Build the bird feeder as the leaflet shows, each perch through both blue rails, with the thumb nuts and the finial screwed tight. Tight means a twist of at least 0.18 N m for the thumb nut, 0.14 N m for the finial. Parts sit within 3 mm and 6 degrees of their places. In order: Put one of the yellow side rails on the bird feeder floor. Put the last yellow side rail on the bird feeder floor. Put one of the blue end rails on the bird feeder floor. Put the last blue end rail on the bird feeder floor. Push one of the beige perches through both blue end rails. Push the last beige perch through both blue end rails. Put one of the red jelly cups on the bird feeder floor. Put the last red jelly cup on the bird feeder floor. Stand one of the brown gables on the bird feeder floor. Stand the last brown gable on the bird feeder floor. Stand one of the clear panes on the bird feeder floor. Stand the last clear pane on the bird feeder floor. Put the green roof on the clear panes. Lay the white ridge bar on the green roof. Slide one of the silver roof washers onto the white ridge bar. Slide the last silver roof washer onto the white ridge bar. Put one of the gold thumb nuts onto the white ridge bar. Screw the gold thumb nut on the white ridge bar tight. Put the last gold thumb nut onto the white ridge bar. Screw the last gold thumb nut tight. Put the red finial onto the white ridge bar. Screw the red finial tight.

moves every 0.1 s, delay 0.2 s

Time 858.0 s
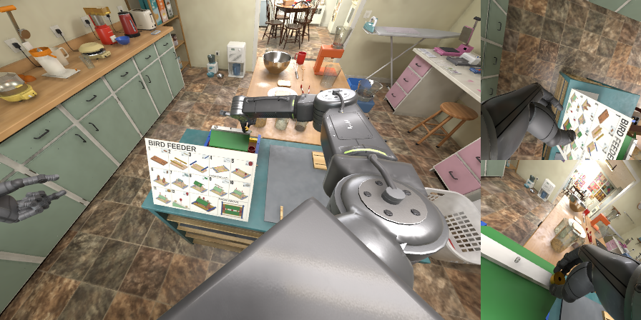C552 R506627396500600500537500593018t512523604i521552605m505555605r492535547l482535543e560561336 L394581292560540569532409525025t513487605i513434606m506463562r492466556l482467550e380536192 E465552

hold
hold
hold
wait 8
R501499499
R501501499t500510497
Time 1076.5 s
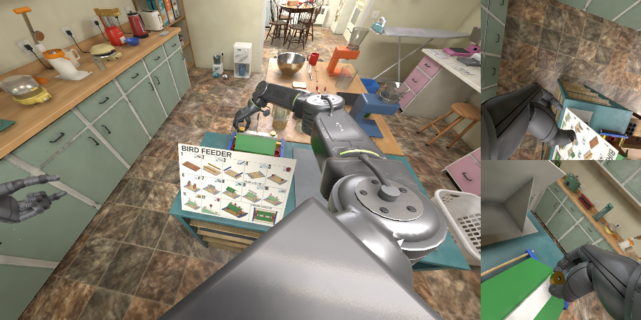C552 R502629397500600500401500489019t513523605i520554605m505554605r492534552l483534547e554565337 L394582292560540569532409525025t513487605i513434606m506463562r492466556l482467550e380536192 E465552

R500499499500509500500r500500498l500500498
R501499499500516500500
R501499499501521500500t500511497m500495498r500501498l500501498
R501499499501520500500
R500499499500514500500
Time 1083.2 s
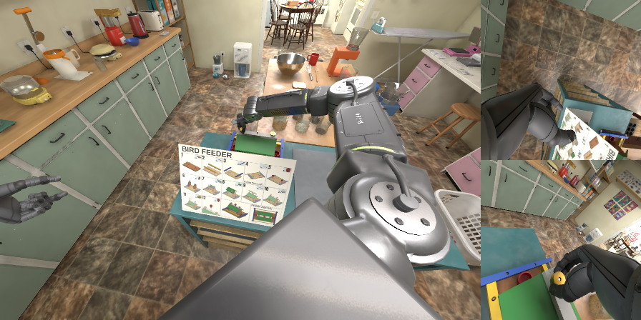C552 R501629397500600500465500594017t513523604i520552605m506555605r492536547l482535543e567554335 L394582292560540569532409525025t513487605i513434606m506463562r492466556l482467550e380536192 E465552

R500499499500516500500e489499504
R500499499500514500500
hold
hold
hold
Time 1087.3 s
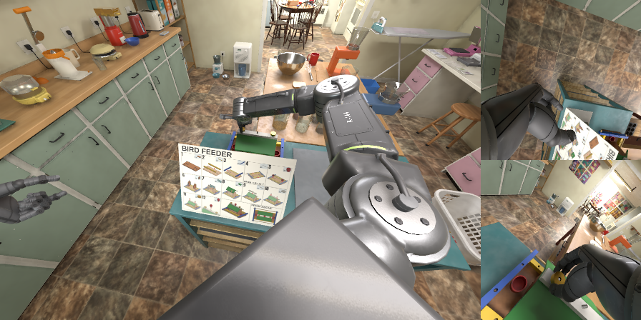C552 R502629397500600500517500598017t513524604i521552605m505555605r492536547l482535543e559555337 L394582292560540569532409525025t513487605i513434606m506463562r492466556l482467550e380536192 E465552

hold
R501499499
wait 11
R501499499500505500500
R501499499500510500500e489498502
R500499498500513500500
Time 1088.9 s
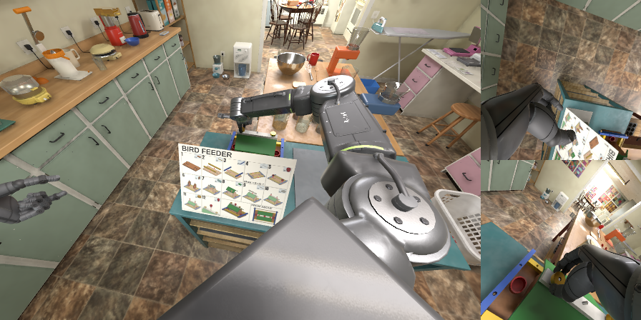C552 R501629397500600500524500597017t513524604i521552605m505555605r492536547l482535543e557555338 L394582292560540569532409525025t513487605i513434606m506463562r492466556l482467550e380536192 E465552

R500499498500514500500
R500499498500510500500
hold
hold
hold
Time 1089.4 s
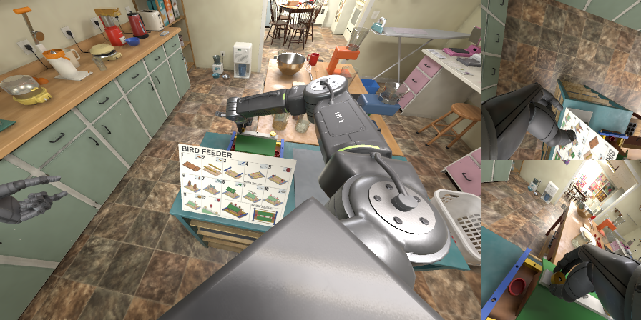C552 R501629397500600500539500592017t512524604i521552605m505555605r492536547l482535543e553555339 L394582292560540569532409525025t513487605i513434606m506463562r492466556l482467550e380536192 E465552

hold
hold
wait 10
R501499499500506500500
R501499499500511500500
R500499499500514500500e484499502
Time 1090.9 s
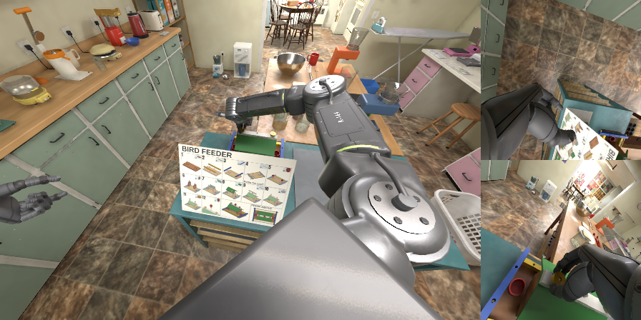C552 R501629397500600500540500592017t513524604i521552605m505555605r492536547l482535543e553555339 L394582292560540569532409525025t513487605i513434606m506463562r492466556l482467550e380536192 E465552

R500499499500514500500e481495503
R501498499500510500500
hold
hold
hold
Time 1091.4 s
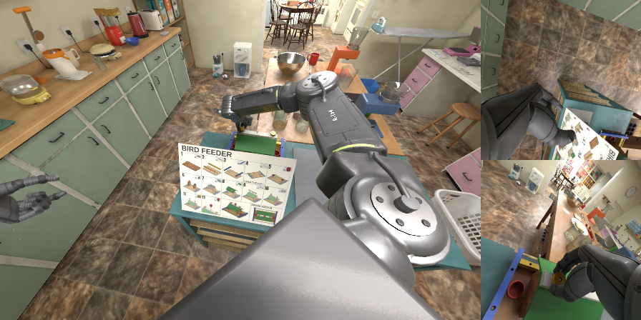C552 R501628397500600500555500584017t512524604i520551604m505555605r492536547l482535543e548553339 L394581292560540569532409525025t513487605i513434606m506463562r492466556l482467550e380535192 E465552

hold
Rt507516495m499487494
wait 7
Rt508517495
hold
hold
hold
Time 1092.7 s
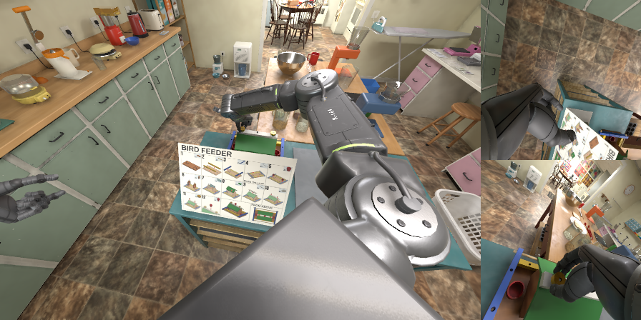C552 R501628397500600500556500583017t512523604i520551604m505555605r492536547l482535543e548553339 L394581292560540569532409525025t513487605i513434606m506463562r492466556l482467550e380535191 E465552

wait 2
R501498498500506500500e491499501
R502498498500511500500e486496501
R501498498500515500500
R501498499500515500500e481497501
R501499498500510500500
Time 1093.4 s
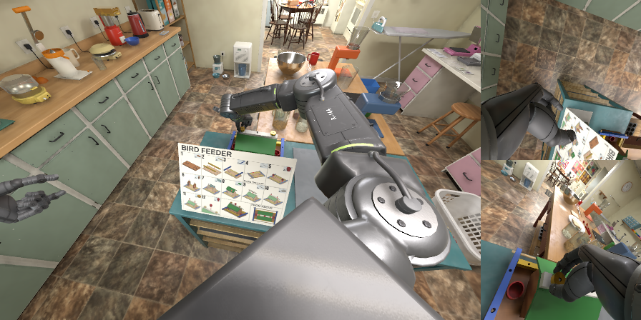C552 R501628397500600500560500580017t513523604i520551604m505555605r492536547l482535543e546552340 L394581292560540569532409525025t513487605i513434606m506463562r492466556l482467550e380535191 E465552

hold
hold
hold
hold
hold
hold
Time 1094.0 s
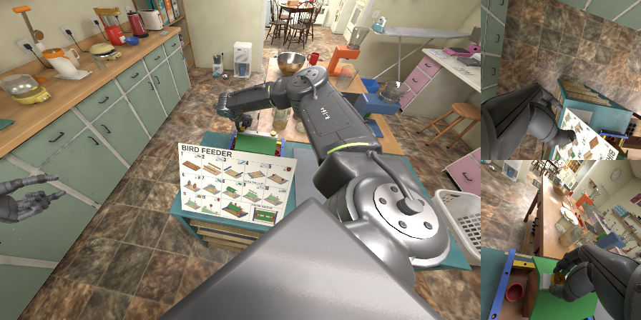C552 R502628397500600500570500572017t513523604i521551604m505555605r492536547l482535543e542551340 L394581292560540569532409525025t513487605i513434606m506463562r492466556l482467550e380535191 E465552

R501498499501501500500
hold
hold
R501499499500501500500
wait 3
R501498498500503500500
R501498498500506500500t506522493i498493498m500486494e489498501
R501498498500509500500t507523492i497492497m500485493
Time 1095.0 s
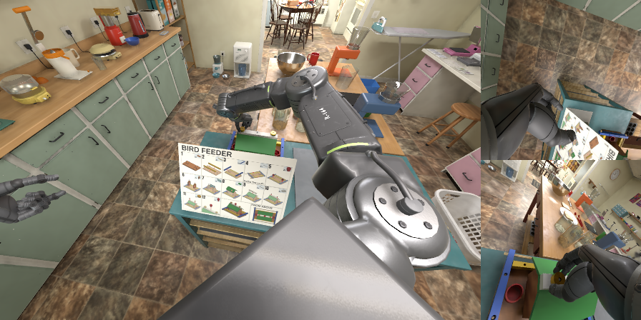C552 R502628397500600500570500571017t513523604i521551604m505555605r492536547l482535543e542551340 L394581292560540569532409525025t513487605i513434606m506463562r492466556l482467550e380535192 E465552

R500498499500509500500
Re489499500
hold
hold
hold
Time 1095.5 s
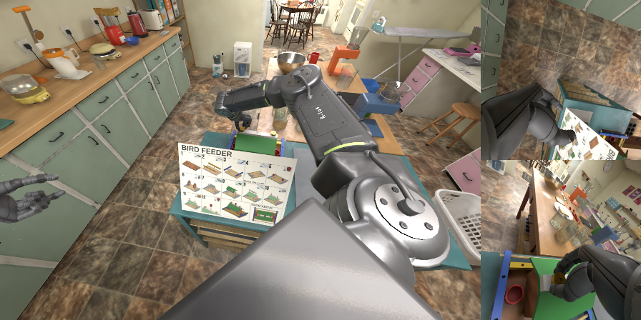C552 R501628397500600500577500564017t512523604i520551604m506555605r492536547l482535543e539551340 L394581292560540569532409525025t513487605i513434606m506463562r492466556l482467550e380535191 E465552

hold
hold
hold
hold
hold
hold
hold
hold
Rt509523492i499493498m498484493
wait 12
R501498499500504500500
R501498499500507500500
R501499499500509500500
R501499499500509500500
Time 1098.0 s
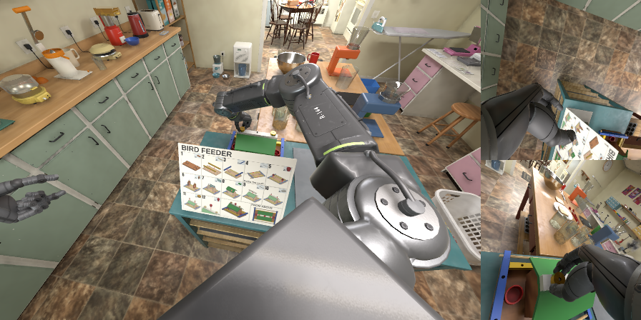C552 R501628397500600500577500563017t512523604i520551605m505555605r492536547l482535543e538550340 L394581292560540569532409525025t513487605i513434606m506463562r492466556l482467550e380535192 E465552

hold
hold
Rt510523491i498492497
hold
hold
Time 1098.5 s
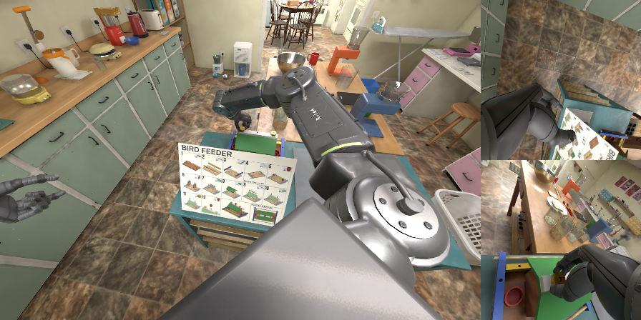C552 R502628397500600499583500556017t511524604i521551605m505555605r492536547l482535543e536551340 L394581292560540569532409525025t513487605i513434606m506463562r492466556l482467550e380535192 E465552

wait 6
Rt511523491i497492497m499484492
hold
hold
hold
hold
hold
Rt499515495i499496499m500487494
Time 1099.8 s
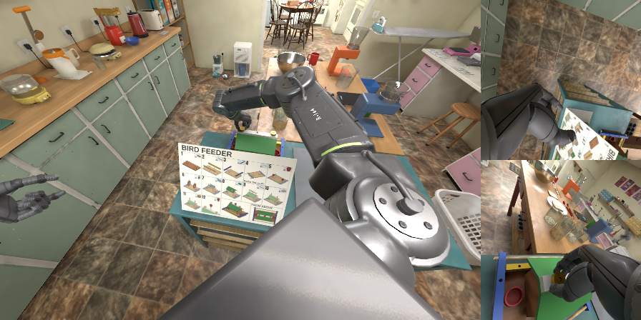C552 R502628397500600500583500556017t513524604i520552605m504555605r492536547l482535543e536551340 L394581292560540569532409525025t513487605i513434606m506463562r492466556l482467550e380535191 E465552

Rt493506498i500497499m500497500
hold
R499499498t495508497i500492498m500496500
Rt496505498i500493498m501497500
Rt496506498i499493498m500496499
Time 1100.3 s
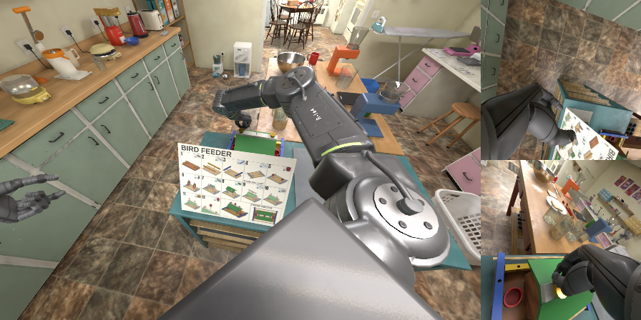C552 R502628397500600500583500555000t519540600i519547604m504545601r492536547l482535543e535551340 L394581292560540569532409525025t513487605i513434606m506463562r492466556l482467550e380535192 E465552

R500499500i498492497m500495499e493498500
Rt497505499i498493498m500496499
R501499501t497504499i499493498
R501499502e493498500
R502499502i500492497m500496499
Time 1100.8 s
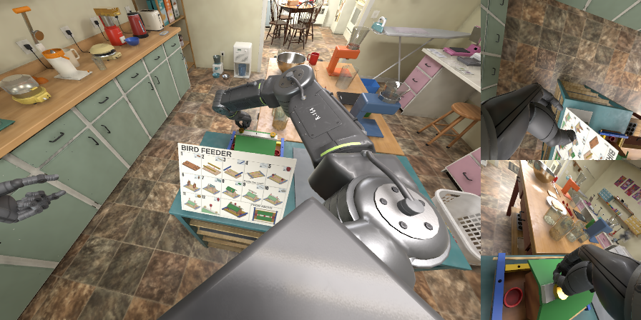C552 R501628397500600499583500555000t517540600i519547604m505543603r492536547l482535543e534551340 L394581292560540569532409525025t513487605i513434606m506463562r492466556l482467550e380535192 E465552

R502499502
R502499502i499493498
R502499502i498493498
R502499502
R502498503
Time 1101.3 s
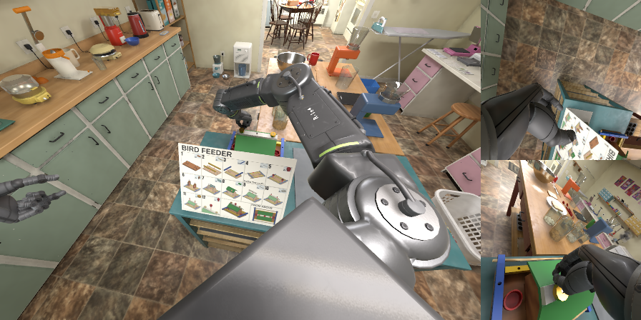C552 R502628399500600499583500555000t516540601i520546605m505542603r492536547l482535543e534550340 L394581292560540569532409525025t513487605i513434606m506463562r492466556l482467550e380535192 E465552

R502498503i499493497
R502498502
R502498502
R502497502
R502497502
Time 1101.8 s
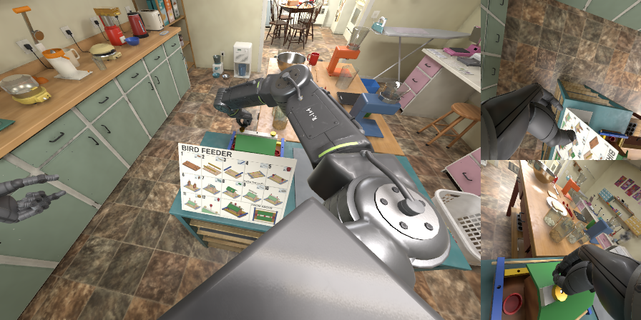C552 R503628400500600499583500555000t515539601i520546605m505542603r492536547l482535543e533551339 L394581292560540569532409525025t513487605i513434606m506463562r492466556l482467550e380535192 E465552

R502496502
R502495502501498500500
R502494502501495500500
R502492502500492500500t497492503i500499500m500503502r500498506l501498505
R501491501500490500500t497496504i500496501m500501503r500497509l501497507
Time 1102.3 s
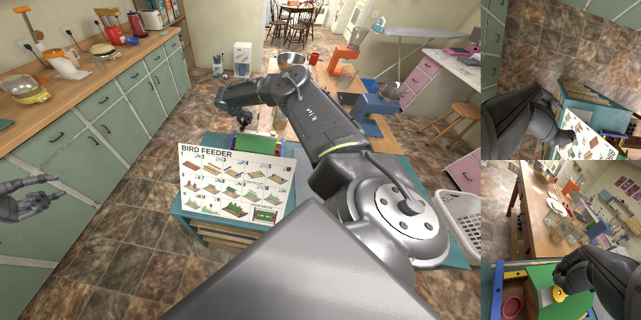C552 R503626402500600500583500556000t515539601i520546605m505541603r492536547l482535543e533550339 L394581292560540569532409525025t513487605i513434606m506463562r492466556l482467550e380535192 E465552

R501490501500489500500t497497503
R501491501500490500500t499501501
R501494500t500505498i499495498m500497499
Rt500508497i499496498m500496498r500501499l500501500
Rt501511496i499495498m500495497r500500498l500501499
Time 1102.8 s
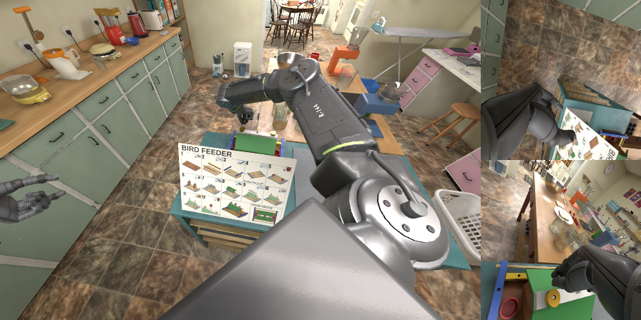C552 R503623403500600500574500567000t513534605i520543606m505542606r492533555l483532549e537547340 L394581292560540569532409525025t513487605i513434606m506463562r492466556l482467550e380535192 E465552

Rt501513495i499495498m499495497r500500497l500500498
Rl500500498
Rt501512496i498497499r500500498l500500498
Rm500496498r500500498l500500498
Rt502512495i498496498r500500498l500500498
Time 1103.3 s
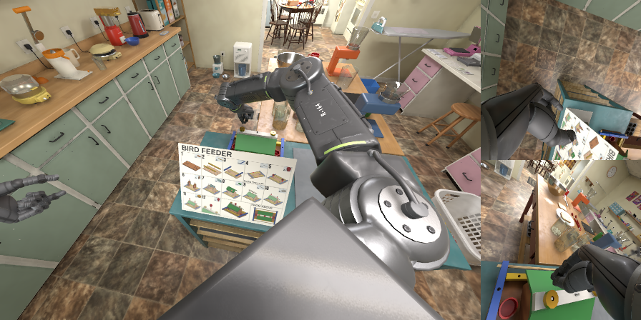C552 R503622403500600500573500568000t512536604i520539605m504540605r492533553l482533548e538547340 L394581292560540569532409525025t513487605i513434606m506463562r492466556l482467550e380535192 E465552

Rt502510496i499495498r500500498
Rt501510496i499495498r500501498l500501499
Rt501513495i498493497m500494497l500501499
R501500500r500501498l500501499
Rl500501499
Rt501510496i498494498m499496498r499501499l500501499
